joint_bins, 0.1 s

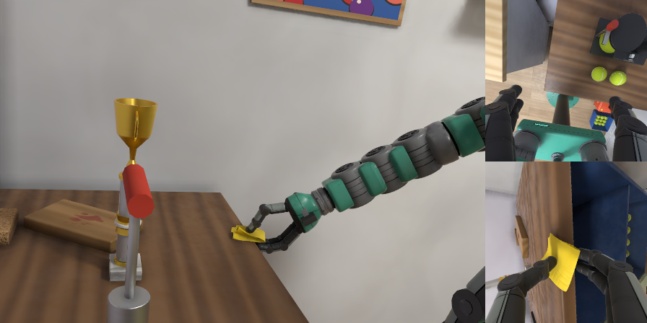R joints 68 11 36 31 -3 5 71, 371 -703 -1, 80 -16 -57, -58 1 -82, 27, tips 0 -22 145, 12 22 146, -12 22 146. L joints -15 6 -2 17 4 32 115, 531 58 289, 0 0 -100, 14 -99 0, 126, tips 0 75 145, 12 -74 147, -12 -74 147. Camera 742 144 426, -33 -90 -27, -94 31 13

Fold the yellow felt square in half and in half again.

128 128 126 128 137 128 122 38 128 128 128 128 128 128 128 128 128 128 128 128 128 128 128 128 255 128 128 128 128 128 128 128 128 128
